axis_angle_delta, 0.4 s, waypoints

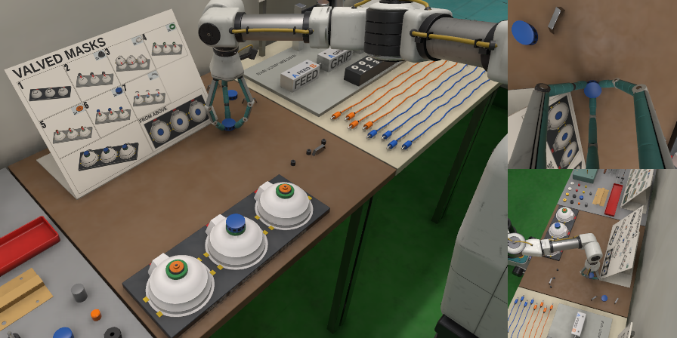R 734 -236 23, 0 0 -100, -83 56 0, 29, tips 0 -19 198, 18 11 199, -19 12 199. Base. Camera 11 396 719, 53 -53 -67, -71 -71 0

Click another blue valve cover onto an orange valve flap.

position: -5.5 7.4 1.8; rotation: 0.20 0.96 0.19 0.1; gripper: 1.4; thumb: 0.0 1.5 -0.5; index: -1.9 -1.3 -0.7; middle: 2.0 -1.2 -0.8
base: 0.0 0.0 0.0
